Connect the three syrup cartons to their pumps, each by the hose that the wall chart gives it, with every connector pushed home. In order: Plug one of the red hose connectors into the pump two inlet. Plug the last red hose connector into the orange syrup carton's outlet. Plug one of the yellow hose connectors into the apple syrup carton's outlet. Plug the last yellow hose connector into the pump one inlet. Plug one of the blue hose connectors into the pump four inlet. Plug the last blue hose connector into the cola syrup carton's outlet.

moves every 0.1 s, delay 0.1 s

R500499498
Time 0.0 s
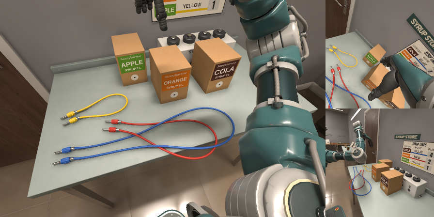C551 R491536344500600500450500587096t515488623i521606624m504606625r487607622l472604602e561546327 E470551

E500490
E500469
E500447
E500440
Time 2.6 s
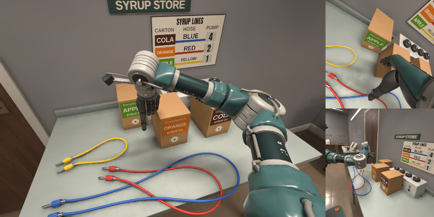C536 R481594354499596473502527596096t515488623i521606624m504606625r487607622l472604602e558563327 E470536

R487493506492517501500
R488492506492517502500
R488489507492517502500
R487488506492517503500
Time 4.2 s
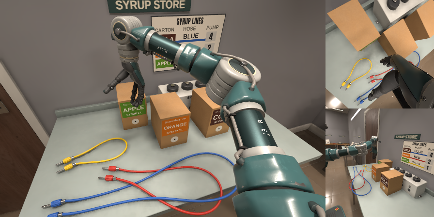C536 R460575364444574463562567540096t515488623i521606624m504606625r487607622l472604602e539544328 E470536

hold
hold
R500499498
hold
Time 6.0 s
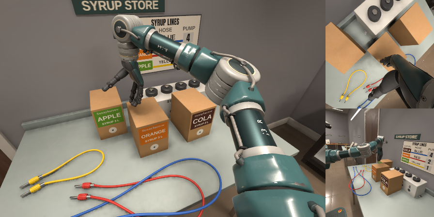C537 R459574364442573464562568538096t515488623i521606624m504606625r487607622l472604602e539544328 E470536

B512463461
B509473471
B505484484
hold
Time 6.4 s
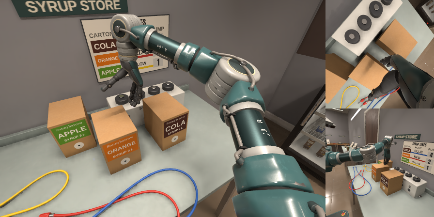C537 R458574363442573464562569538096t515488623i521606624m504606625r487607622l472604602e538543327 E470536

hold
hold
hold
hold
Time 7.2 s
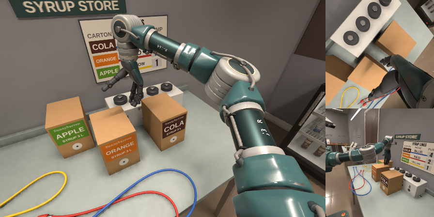C536 R459574364442573464562568538096t515488623i521606624m504606625r487607622l472604602e539544328 E470536

Rt514509502i501506498m500503500
Rt545535498i502518491m500514497r499507498l499501499
Rt560566481i504527484m500523494r498516493l497504498
Rt543587461i505531477m500535485r496531482l493511492
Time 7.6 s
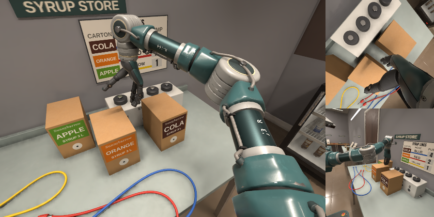C536 R459574364442573464562568538087t557517622i523621617m504619623r487614620l471604603e539544328 E470536

Rt504584453i503520483m500530483r496525484l489519483
Rt481556467i502510490r497521484l492513487
Rt478527485i501504495m501511490r498510490l495507492
Rl498503496
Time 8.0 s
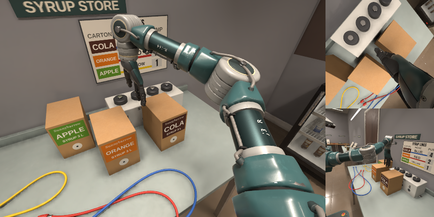C536 R459574364442573464562568538028t562601576i526638603m504650606r483643600l462619591e539544328 E470536

R500501499t494503499
R498508498i500504496r500501499
R497517498
R496523498l499504495
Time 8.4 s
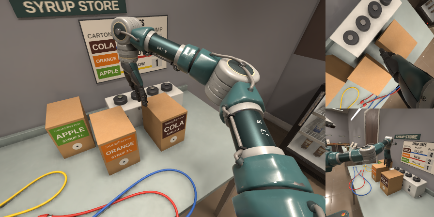C536 R458578364442573464562568538028t556604575i526641600m505653602r482645597l461619590e539545329 E470536

R496526499i500503496
R497527499l499503496
R499525499
R502520500i501503496
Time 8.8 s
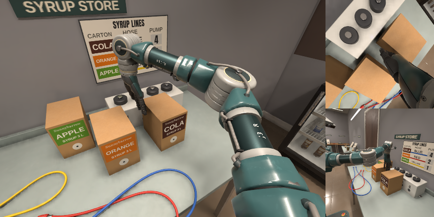C536 R457589364442573464562568538028t556604575i526641600m505653602r482645597l461621588e540550329 E470536

R505514501
R508507503
R510502505i500503496
R513500508500502500500i500502497
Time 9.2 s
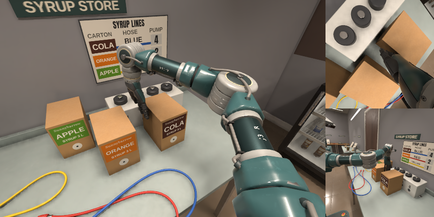C536 R460593366442573464562568538029t556604575i527642599m505653602r482645597l461620589e543553329 E470536

R516499511500503500500
R521500514501504499500m500501498
R527501518501504499500i500503496m500506493
R532502521500505499500r500504496
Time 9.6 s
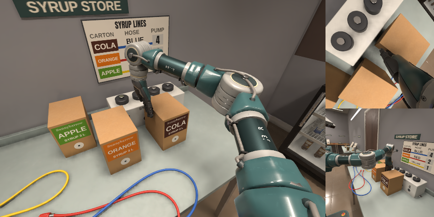C536 R467593371440573467563569536025t556604575i527642599m505646610r482642601l461620589e548553330 E470536

R532500521500505499500m499509489r500504495
R530499519500505499500m498508490r500504495
R528498517501505499500i500502498m498508490
R524497514501504498500i501503496
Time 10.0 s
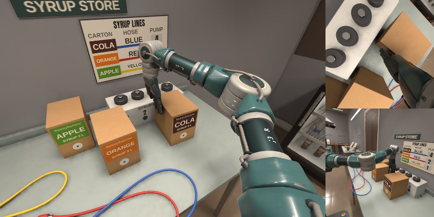C536 R476593378437572470565569531027t556604575i526642599m505650605r483645597l461620589e551554328 E470536

R518497511501503498500i500502497m499507491
R512498507i501502497m499507491
R507499503i500502497m499508490
R500497499i500502498m500508490
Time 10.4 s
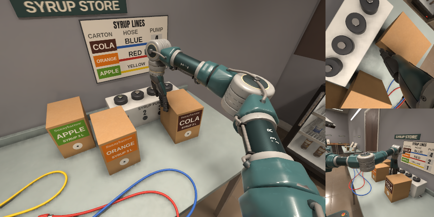C536 R480593382437572472566569530028t556604575i527642598m504651604r482646596l461620588e552554328 E470536

R493493496r500501499
R492481495i500502497m500507490r500500501
R494470496i500502497m500505493r500499502
R497465497i500501499m500504494r500498502
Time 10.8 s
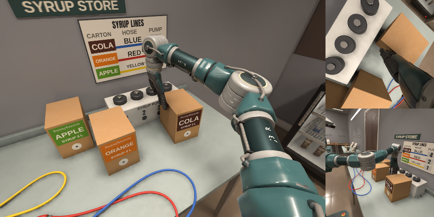C537 R477586380437573472567569529032t556604575i527644596m504657596r482647596l461621588e548551328 E470536

R499465498i500499501r499500500
R499472498r500500499
R499481498500500500500i500499501m501497505r500499500
R500490498m501496507r500499501
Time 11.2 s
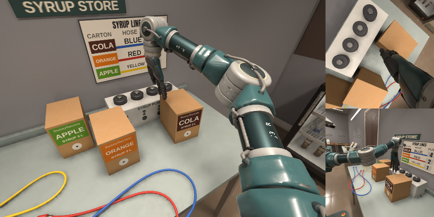C536 R477575380438573473567568529033t556604575i526643597m504660593r482645597l460621588e545545328 E470536

Rm500495508
Rm500496506
Rm500499502
R499499497
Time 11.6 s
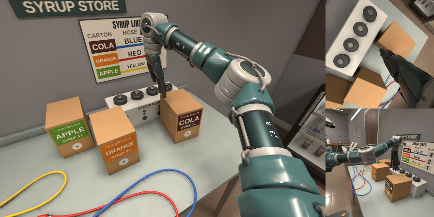C536 R477574380437573472567568529030t556604575i527644596m504655601r482645597l460621588e545545328 E470536

R497492496499499502500
R495484493498499505500
R487482485496498509500e501496499
R479485477494497512500
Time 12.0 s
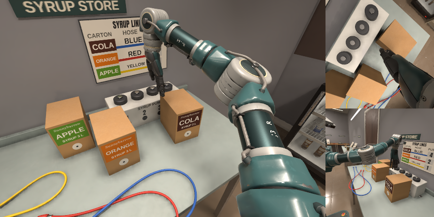C536 R474569377433567469561574528030t556604575i527644596m504654602r482645597l460621588e545544327 E470536

R473491471493496514500
R470496467493496515500
R470499466493496514500
R473500468493496513500
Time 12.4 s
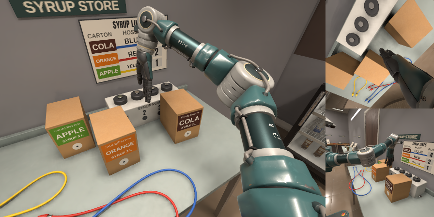C536 R462566364423549459543587523030t556604575i527644596m504654602r482645597l460621588e548548328 E470536

R479501474494497511500
R486502482496498508500
R493501490
hold
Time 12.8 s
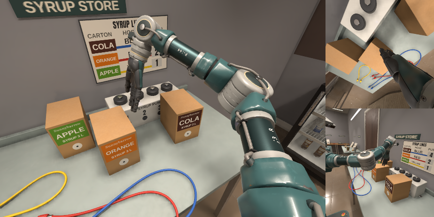C536 R455566357419537454532593519030t556604575i527644596m504654602r482645597l460621588e549552328 E470536

hold
hold
R500509500
R501519501
R501525501
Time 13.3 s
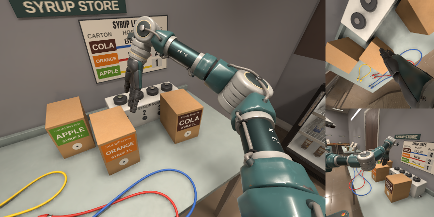C536 R455569357420537454532593519030t556604575i527644596m504654602r482645597l460621588e550554328 E470536

R501525500
R501525499
R500524498500500500500
R498520497
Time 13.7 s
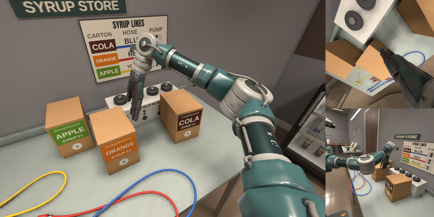C536 R456579358419537454532593519030t556604575i527644596m504654602r482645597l460621588e552559328 E470536

R495515496
R492508494e498501500
R489503492
R487499490
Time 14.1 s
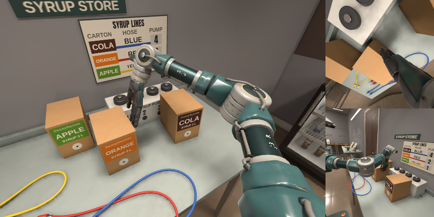C536 R453585356419537454532593518030t556604575i527644596m504654602r482645597l460621588e552560328 E470536

R486499489
R485499488500501501500m500499501l500502498
R483499487l500501498
R485499488
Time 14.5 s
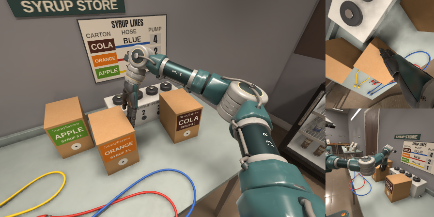C537 R449585354420539455534592520033t556604575i527646593m505657598r482648594l461624584e548559328 E470536

R489499491i500496505l500497503
R497497496i500495506m499496504r500496505l500496503
R504493500i500494506m500496504l499499499
R504481501m500496503r501496504l499501497
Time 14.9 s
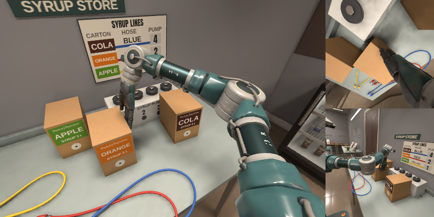C537 R449585353420540455535592520031t556604575i527645595m504655600r482646596l461621587e549559328 E470536

R501470499i500496504m500497502r501497503l499502496
R499464497i500496505m500497502r500499501
R497464497i500496505m500499499
R497470497i500499502m500500498l500499500
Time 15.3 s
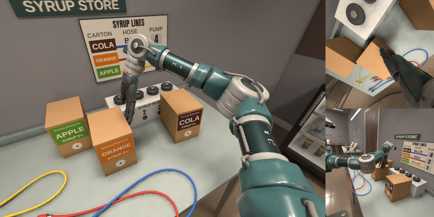C537 R450573354419538455533592519028t556604575i526641600m504653603r483644599l460621587e548554329 E470536

R499480498i500503497m500503495r500501499
R501489499i500504496m500504495
R501496499l500504496
hold
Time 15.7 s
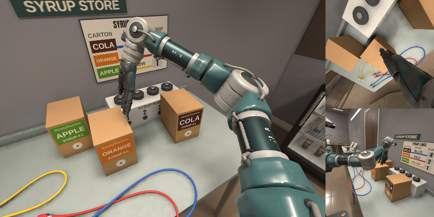C536 R450566354419537455532593518028t556604575i527643598m504652605r482644598l461619590e547552329 E470536

hold
R498500510500501500500
R496500522500502500500l500500499
R495501526
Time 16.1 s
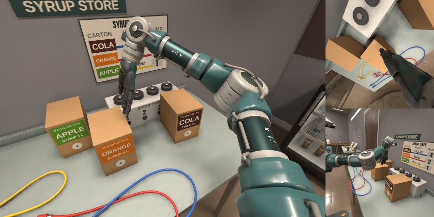C536 R449566357419537455532593518029t556604575i527643597m504652604r482644598l461622586e544552329 E470536

R496500522500501499500
R498499512l500499500
Rl499503496
Rl499503496
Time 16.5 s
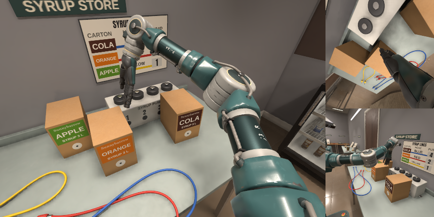C537 R448566365418537456533593517029t556604575i527643597m504652604r482644598l461619590e539551329 E470536

hold
R499501499
R499508498
R500515497
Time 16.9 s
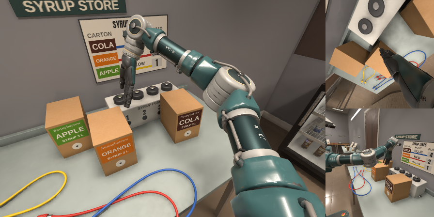C536 R448567365418537456533593517029t556604575i527643597m504652604r482644598l461620589e539551330 E470536

R501521498500500501500e508510500
R501524499e506510501
R500525499
R498524497
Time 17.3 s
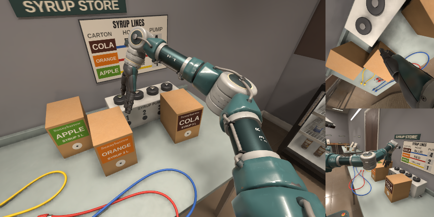C536 R449576365418537456532593517029t556604575i527643597m504652604r482644598l461620589e542556330 E470536

R497521497
R497516497
R495509495
R491503493
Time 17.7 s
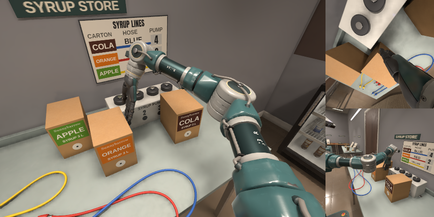C536 R447585364418537456532593517029t556604575i527643597m504652604r482644598l461620589e543560330 E470536

R486500491501499500500
R484499490500498500500m500501498
R482499489500497500500
R482499489499496501500m501496504r500499501l499502497
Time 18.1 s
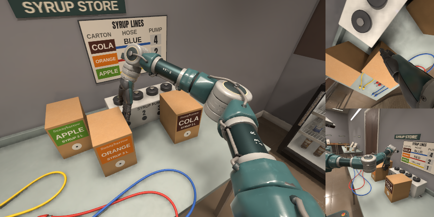C537 R443585362419539455534592519031t556604575i526645595m504655600r482646596l461622587e538559330 E470536

R484499490r500498502
R489498492i501497503m501495505l499501498
R497496496m501495505r500497503l499501498
R503491499i501497503m501497502r500497504l499501497
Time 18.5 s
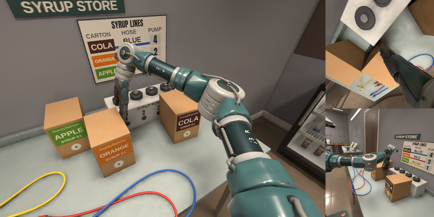C537 R441585361422541453535591520031t556604575i527645595m504655600r482646595l460623586e536558330 E470536

R504480499i500497503m501494504l499501497
R502469498m501498500r500498503l500500499
R499465497i500498502m500497501l500500499
R498465497i500497503m500500498
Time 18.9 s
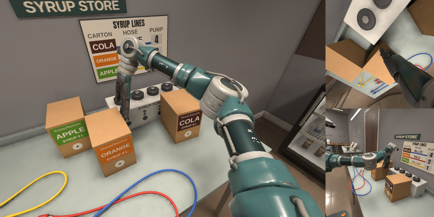C537 R443577362421538453533592519029t556604575i527643597m505653601r482645598l460622585e537554330 E470536

R498471498i500499501m500503496r500499501
R499480499500500501500i500501499m500501500r500501499
R500490499m499501501r500501498
Ri500502498r500501498
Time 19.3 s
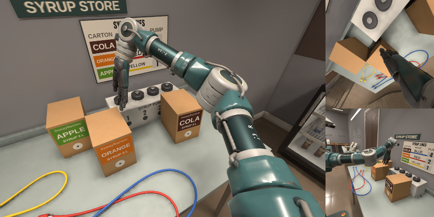C536 R443566362420537452532593519030t556604575i527642598m505655599r482644599l460623585e535551330 E470536

Rm499499503
R499499498m500499502
hold
Rt510492504i497496506m500491508r500499502
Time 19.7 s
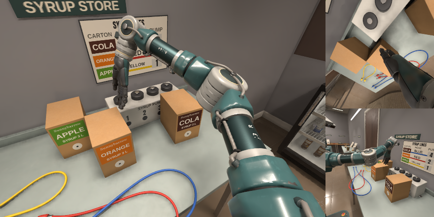C536 R443566362420537452532593519030t556604575i527643597m504654602r482645597l460623585e535550330 E470536

Rt523468520i493484516m499453523r501479516l501493507
Rt514438538i490474522m500409505r504427519l506458520
Rt481414546i491471520m502403466r507401484l516424501
Rt442412531i495477512m503438451r507421456l517427470
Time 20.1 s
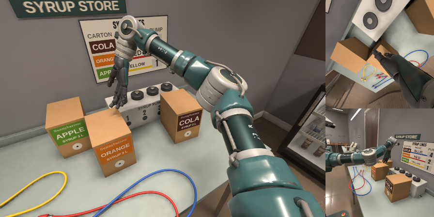C536 R443566362420537452532593519024t576563601i519623615m503582623r484598620l464599601e535550330 E470536

Rt449441514m502480466r504465453l507457458
Rt465468499r501494478l506489470
Rm500499494r500499493l504500493
Rt493495498m500500495r500500495l502500496
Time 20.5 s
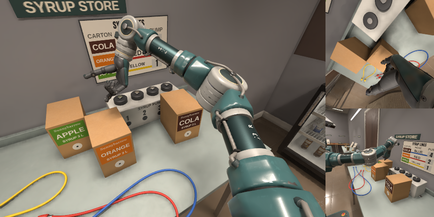C536 R443566362420537452532593519067t520490624i516602625m506543579r490540570l478539562e535550330 E470536

Rt496501500i499499500l501500498
R498501494501498498500t497511501i499494500
R494504487503496496500t499515501i499489500
R489508477505493494500t500515497
